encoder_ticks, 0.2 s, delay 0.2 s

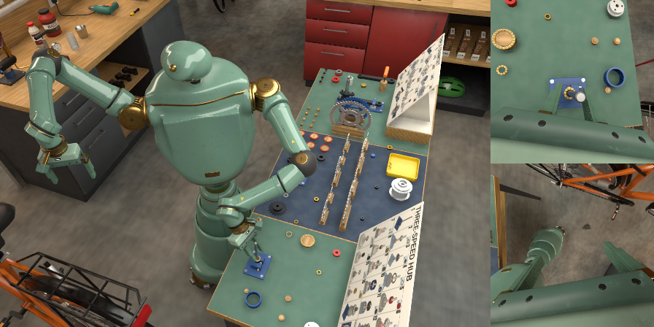R joints 18 138 -9 116 164 -94 39, 306 -420 1271, 0 0 -100, 0 -100 0, 110. L joints 82 19 -105 96 88 -111 -14, 485 126 941, 35 36 -87, 71 -70 0, 36. Torso joints 408. Base. Camera 1167 89 2143, -68 3 -73, 13 99 -8
2248,3616,1944,3367,3914,982,2492,110,2976,2264,851,3143,3049,779,1893,36,408,0,0,2048

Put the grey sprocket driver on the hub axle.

2248,3616,1944,3368,3914,982,2492,110,3098,2287,876,3223,3215,695,1939,58,408,0,0,2048
